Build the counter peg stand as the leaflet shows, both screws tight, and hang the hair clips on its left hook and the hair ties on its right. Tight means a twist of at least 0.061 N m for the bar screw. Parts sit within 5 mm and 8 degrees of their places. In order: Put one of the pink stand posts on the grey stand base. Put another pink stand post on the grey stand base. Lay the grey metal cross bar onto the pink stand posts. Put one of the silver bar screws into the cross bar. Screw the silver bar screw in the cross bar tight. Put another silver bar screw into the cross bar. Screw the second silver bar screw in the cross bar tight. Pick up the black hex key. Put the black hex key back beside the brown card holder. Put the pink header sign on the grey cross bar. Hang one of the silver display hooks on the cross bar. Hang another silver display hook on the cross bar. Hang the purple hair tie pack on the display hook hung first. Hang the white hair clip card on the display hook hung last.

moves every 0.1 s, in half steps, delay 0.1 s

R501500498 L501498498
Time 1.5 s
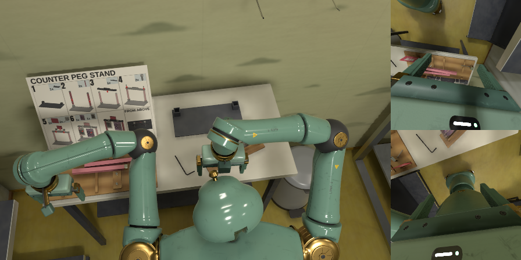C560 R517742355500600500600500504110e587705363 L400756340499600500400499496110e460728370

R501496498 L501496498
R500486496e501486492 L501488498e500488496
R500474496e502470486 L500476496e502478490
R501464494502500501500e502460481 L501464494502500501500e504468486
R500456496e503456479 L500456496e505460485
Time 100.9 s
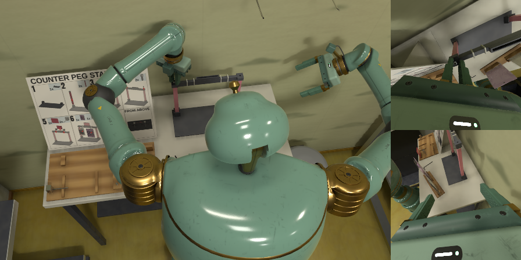C560 R592754447418557501502501600110e646721375 L481754449500600500589500455014e428715402

L498500499500440500500
L500498500500440500500
L501498498500438500500
L499498497500438500500
L501498498500440500500
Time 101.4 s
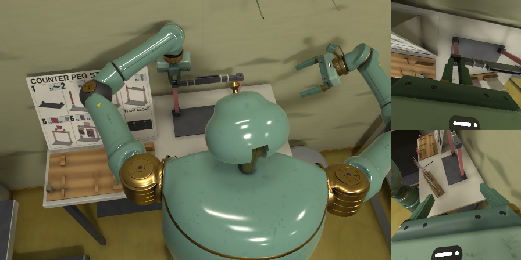C560 R592754447418557501502501600110e646721375 L481754449500600500599500512014e427711402

L501500498500440500500
L500500500502438501500
L500498500502438501500
L501498498500440500500
L501500498500440500500
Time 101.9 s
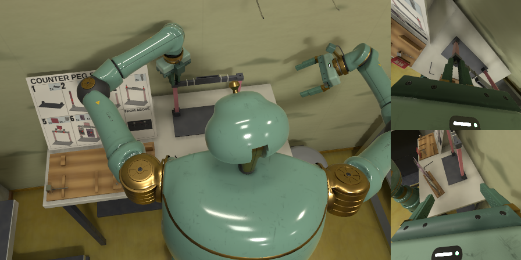C560 R592754447418557501502501600110e646721375 L481754449499600501577500564014e427706402

L500498500500438500500
L498498499500438500500
L498498499500440500500
L499500497500440500500
L501498498500438500500
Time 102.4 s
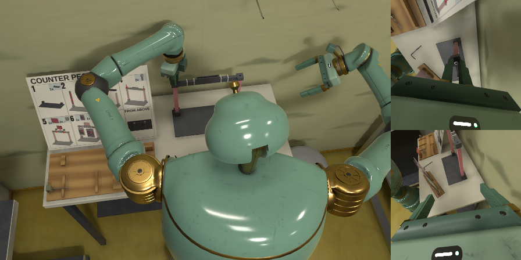C560 R592754447418557501502501600110e646721375 L480754448499600500529500596014e427702401

L501498498500438500500
L500498500500452500500
hold
L501500498500496500500
hold
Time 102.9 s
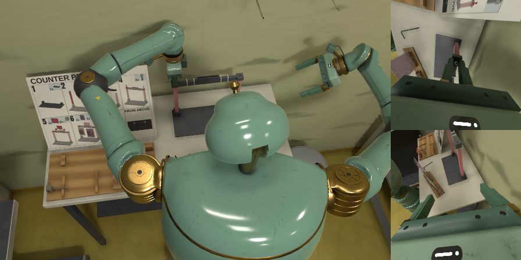C560 R592754447418557501502501600110e646721375 L481754448499600500490500600014e427699401

hold
L500498500
hold
hold
hold
L501498498500500500486
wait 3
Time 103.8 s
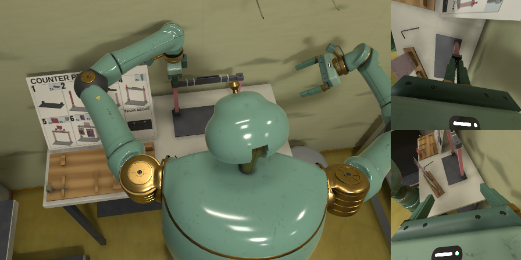C560 R592754447418557501502501600110e646721375 L481754448499600500490500600007e427699401

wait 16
L500500500502506501500
L500500500500520500500
L499500497500528500500
L499500497501530498500
L501500498500530500500
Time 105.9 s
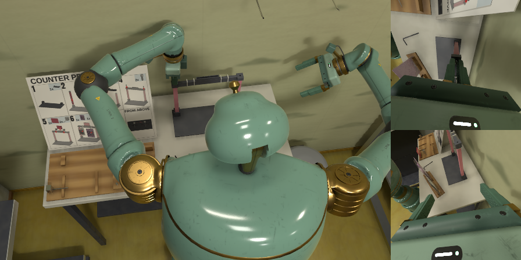C560 R592754447418557501502501600110e646721375 L481754448499600500506500600007e427700401

L500500500500530500500
L500500500500530500500
L498500499500530500500
L501500498500532500500
L501500498500532500500
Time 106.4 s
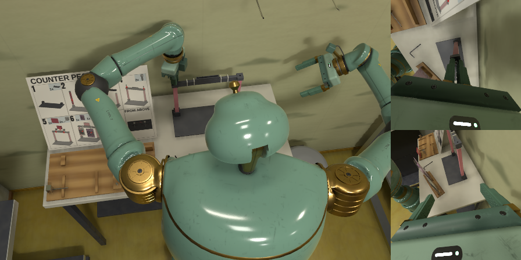C560 R592754447418557501502501600110e646721375 L481754448499600500534500594007e427702401

L501500498500530500500
L500498500500530500500
L498498499500530500500
L501498498500530500500
L501498498500530500500
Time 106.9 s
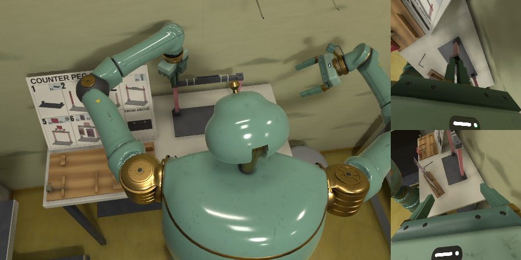C560 R592754447418557501502501600110e646721375 L481754448499600500560500580007e427704402

L500498500500530500500
L500498500501530498500
L501498498501532498500
L499498497500524500500
hold
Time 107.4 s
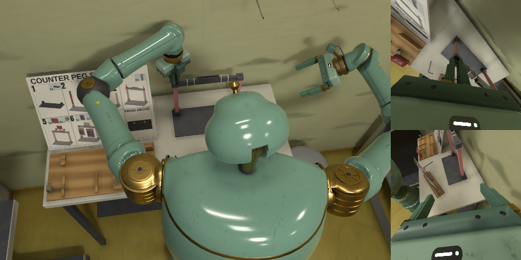C560 R592754447418557501502501600110e646721375 L481754449500600500580500560007e427706402

L500498500500502500500
hold
hold
L501498498500518500500
L501498498500550500500
L501498498500572500500
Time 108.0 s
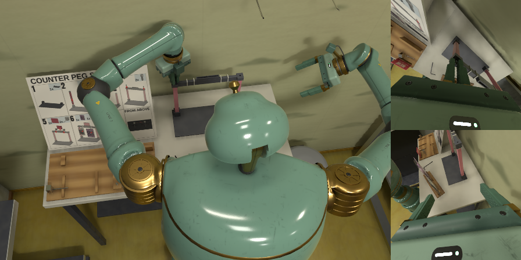C560 R592754447418557501502501600110e646721375 L481754449500600500584500554007e427707402

L500498500500580500500
L500498500500580500500
L500500500501580498500
L500498500501580498500
L501498498500580500500
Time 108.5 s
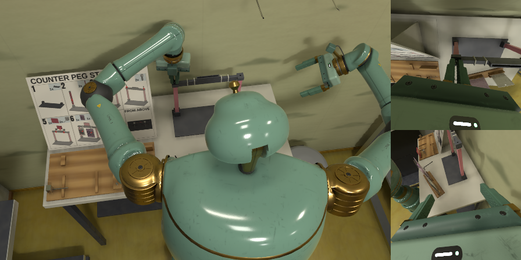C560 R592754447418557501502501600110e646721375 L481754449500600500599500484007e428712402

L501500498500580500500
L500498500500580500500
L500498500500580500500
L500500500500580500500
L501500498500580500500
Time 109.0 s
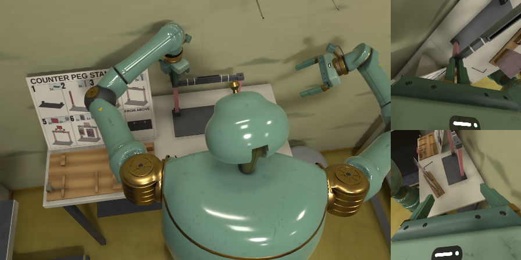C560 R592754447418557501502501600110e646721375 L481754449500600500561500421007e429718402

L501500498500580500500
L501498498500580500500
L501498498500562500500
L500500500500528500500
L500498500500506500500
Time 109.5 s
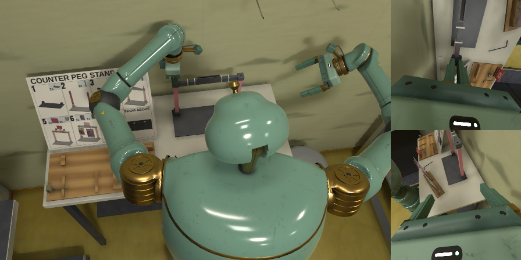C560 R592754447418557501502501600110e646721375 L482754449500600500495500400007e431723402

hold
hold
L501500498500500500514
L501500498500500500507
hold
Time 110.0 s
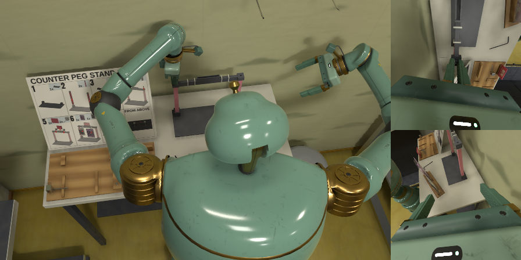C560 R592754447418557501502501600110e646721375 L482754449500600499492499400021e431723402

hold
L498498499
hold
hold
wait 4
L501500498500486500500
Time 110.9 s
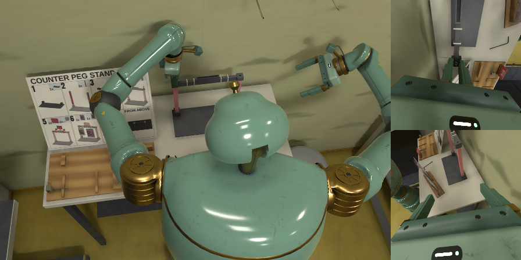C560 R592754447418557501502501600110e646721375 L481754449500600499492499400014e431723402

L501500498500462500500
L501498498500444500500
L501498498500438500500
L501498498500438500500
L500498500500440500500
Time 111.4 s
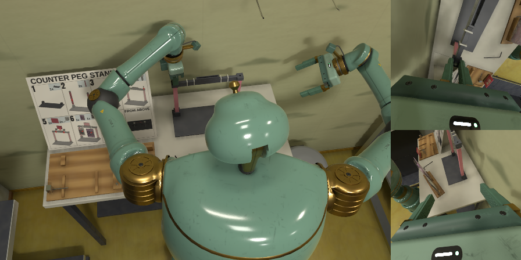C560 R592754447418557501502501600110e646721375 L482754449500600499528499404014e430720402

L498498499502440501500
L499498497502438501500
L499500497500438500500
L501498498501438498500
L501498498501440498500
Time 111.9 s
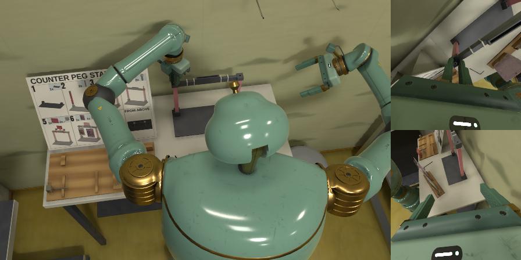C560 R592754447418557501502501600110e646721375 L481754449500600500576500436014e428715402

L501498498500440500500
L500500500500438500500
L500500500500438500500
L498500499500440500500
L498498499500440500500
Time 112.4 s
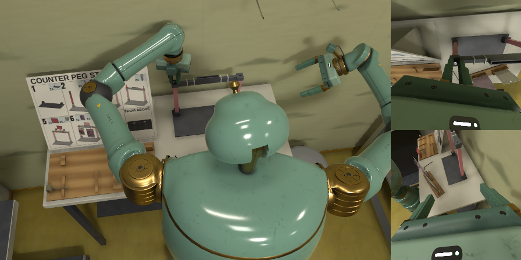C560 R592754447418557501502501600110e646721375 L481755449500600500599500488014e427711402

L501498498500438500500
L501498498500438500500
L501498498500440500500
L501498498500440500500
L501500498500438500500
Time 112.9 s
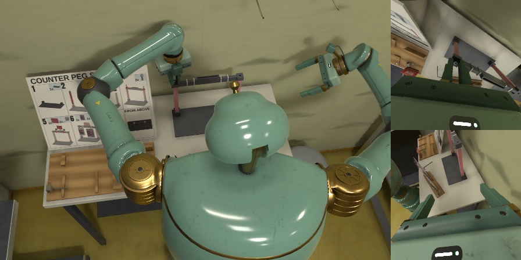C560 R592754447418557501502501600110e646721375 L481754449500600500590500545014e427706402

L500498500500438500500
L500498500500440500500
L500498500502440501500
L501500498500438500500
L499498497500438500500
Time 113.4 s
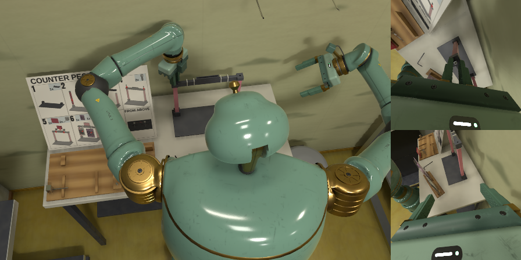C560 R592754447418557501502501600110e646721375 L481754449500600501550500586014e427702401

L498498499500440500500
L498498499500454500500
L501500498500478500500
L501500498
L501498498500500500500
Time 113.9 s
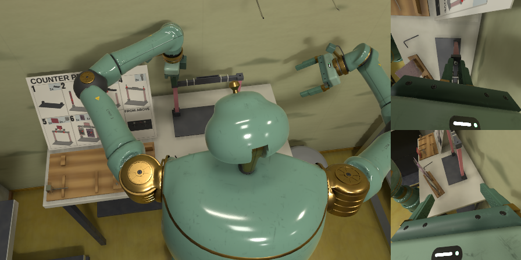C560 R592754447418557501502501600110e646721375 L481754448500600500508500600014e426699401

hold
hold
L500500500
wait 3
L501498498500500500486
hold
hold
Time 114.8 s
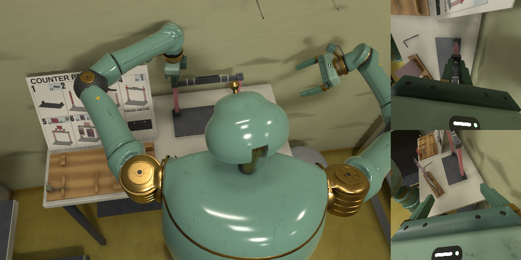C560 R592754447418557501502501600110e646721375 L481754448500600500508500600013e427699401

hold
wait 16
L500498500500518500500
L500498500500550500500
L499498497500572500500
L499498497500578500500
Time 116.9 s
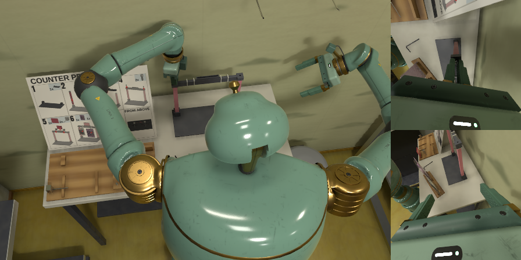C560 R592754447418557501502501600110e646721375 L481754449500600500525500597007e427701401

L501500498500578500500
L500498500500578500500
L500498500500580500500
L500500500500580500500
L501500498500578500500
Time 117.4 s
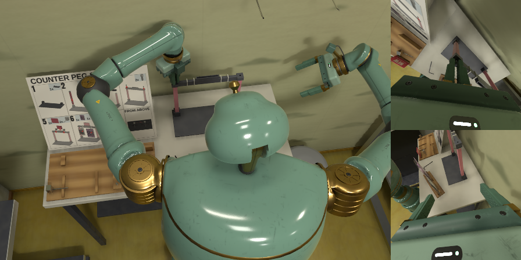C560 R592754447418557501502501600110e646721375 L481754449500600500584500554007e427706402

L501498498501578498500
L500500500501580498500
L498500499500580500500
L501500498500578500500
L501498498500578500500
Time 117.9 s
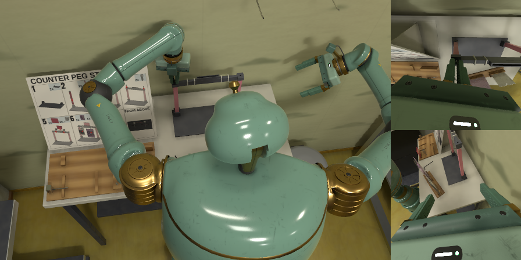C560 R592754447418557501502501600110e646721375 L481754449500600500598500483007e427711402

L501498498500580500500
L500498500500580500500
L500498500500578500500
L501500498500578500500
L501498498500580500500
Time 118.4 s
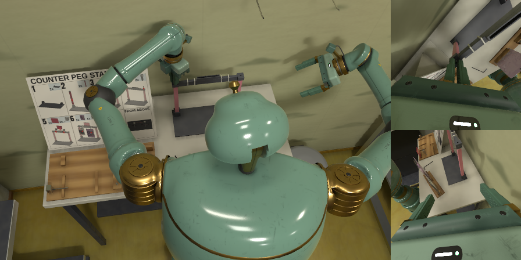C560 R592754447418557501502501600110e646721375 L481754449500600499561500420007e429717402

L500498500500580500500
L500500500500578500500
L501498498500560500500
L501498498500530500500
hold
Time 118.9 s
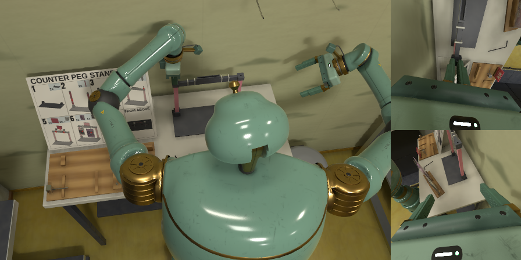C560 R592754447418557501502501600110e646721375 L482754449500600499495499400007e431722402

hold
L501498498500500500514
L501498498500500500507
hold
hold
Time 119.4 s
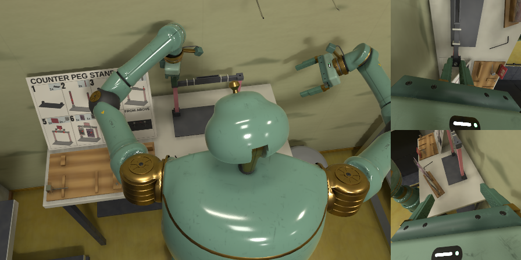C560 R592754447418557501502501600110e646721375 L482754449500600499492499400014e431722402

L498500499
hold
hold
hold
hold
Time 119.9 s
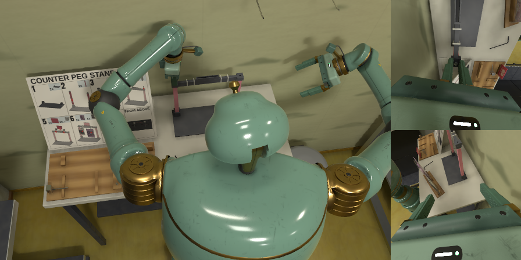C560 R592754447418557501502501600110e646721375 L482754449500600499492499400014e431722402

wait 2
L501498498500486500500
L501498498500462500500
L500498500500444500500
L500500500500438500500
L501500498502438501500
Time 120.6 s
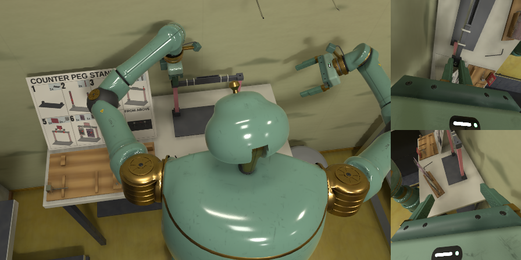C560 R592754447418557501502501600110e646721375 L482754449500600499522499403014e430720402

L501500498502440501500
L499498497500440500500
L499498497501438498500
L500498500501438498500
L500498500500440500500
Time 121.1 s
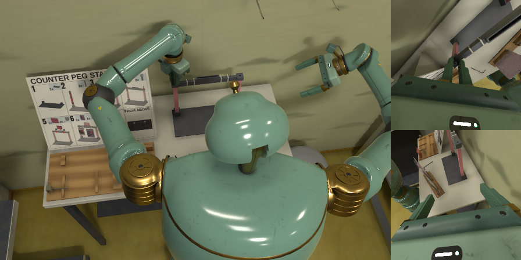C560 R592754447418557501502501600110e646721375 L481754449500600500572500431014e428715402

L500498500500440500500
L499500497500438500500
L499498497500438500500
L501498498500440500500
L500498500500440500500
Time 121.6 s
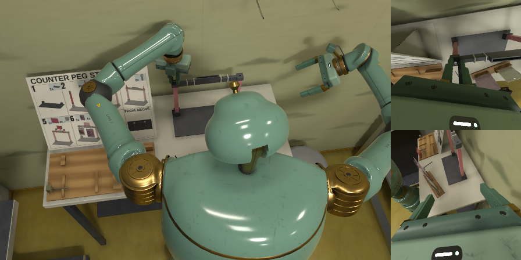C560 R592754447418557501502501600110e646721375 L481754449500600500598500482014e427711402

L500500500500438500500
L501498498500438500500
L501498498500440500500
L500498500500440500500
L500500500500438500500
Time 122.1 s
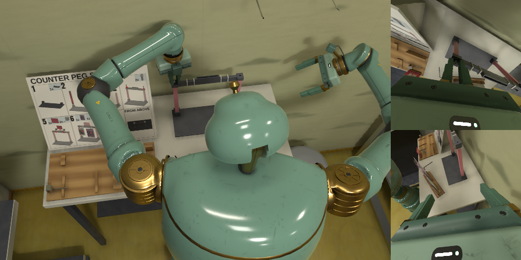C560 R592754447418557501502501600110e646721375 L481754449500600500592500539014e427706402

L501498498502438501500
L501498498502440501500
L498498499500440500500
L498500499500438500500
L500500500500438500500
